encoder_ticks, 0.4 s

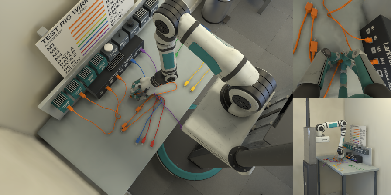R joints 2 72 120 -50 -56 95, 469 143 884, 43 62 -66, 67 -71 -23, 8, tips 0 -11 141, 9 -3 140, 6 8 140, -4 15 143, -12 -11 143. Torso joints 918. Base. Camera 192 420 2126, 16 -24 -96, -79 -61 2
2076,2873,3411,1477,1410,3132,8,0,-11,141,9,-3,140,6,8,140,-4,15,143,-12,-11,143,918,0,0,2048

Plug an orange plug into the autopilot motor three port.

2044,2787,3490,1607,1434,3145,0,0,2,133,-9,3,126,-6,-9,125,6,-9,124,11,5,124,918,0,0,2048
